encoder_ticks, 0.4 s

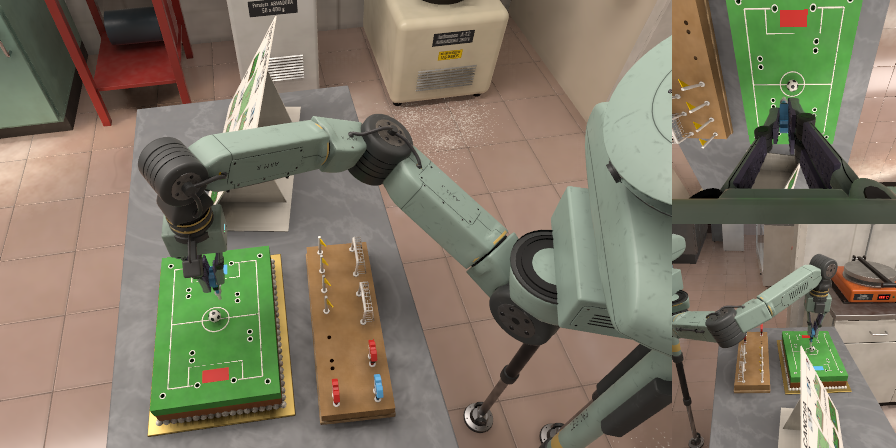R joints 35 109 -71 79 -72 111 -58, 755 70 178, -1 1 -100, 95 32 -1, 9. Torso joints 616. Base. Camera 461 481 907, 12 -60 -79, -98 -20 0
2446,3293,1235,2945,1225,3314,1389,9,616,0,0,2048

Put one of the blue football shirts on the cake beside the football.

2357,3290,1174,2733,1148,3304,1230,7,616,0,0,2048
